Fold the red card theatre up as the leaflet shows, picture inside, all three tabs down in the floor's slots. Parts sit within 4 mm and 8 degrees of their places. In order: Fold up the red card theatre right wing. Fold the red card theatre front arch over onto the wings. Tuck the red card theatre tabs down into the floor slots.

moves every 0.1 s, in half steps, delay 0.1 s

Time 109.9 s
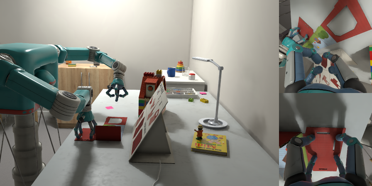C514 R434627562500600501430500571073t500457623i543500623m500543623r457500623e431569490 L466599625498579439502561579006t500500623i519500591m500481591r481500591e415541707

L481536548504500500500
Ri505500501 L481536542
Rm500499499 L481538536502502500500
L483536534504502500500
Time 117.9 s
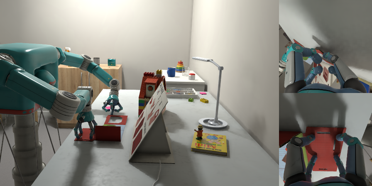C514 R434628562500600500430500571073t500457623i544500623m500543623r457500623e430569490 L458626644498569427502573569004t500499622i519500591m500481591r481500591e402556713

hold
Rr503500501
Ri498500501
Rr504500501 Lt500498499
L498494492
Ri497500502 L498492492
L498488492t500498500
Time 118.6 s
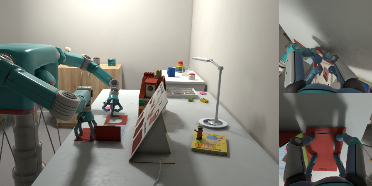C514 R434628562500600501430500571072t500457623i544500623m500543623r457500623e430569490 L458626643498569427502573569004t500499622i519500591m500481591r481500591e402556713

L496486492500502502500t500499500
L496484490
R498516496i496500501 L498484490502500500500
L498484490
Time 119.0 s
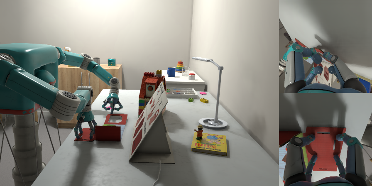C514 R434627562500600500430500571072t500457623i544500623m500543623r457500623e431569490 L457623643498570428502572570006t500501624i519500591m500481591r481500591e402554714

L498484490t500497498
L498484490
L498486490
Ri495500500r504500500 L498486488t500497498
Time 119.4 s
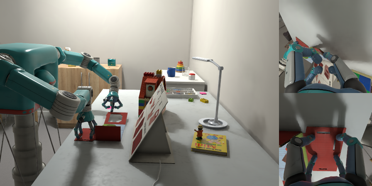C514 R434627562500600500430500571072t500457623i544500623m500543623r457500623e431569490 L457621643498570429502571570006t500500623i519500591m500481591r481500591e402552714

L498486488
L498488488500502500500
L498492488502502500500
Ri494500501 L498494488504502502500
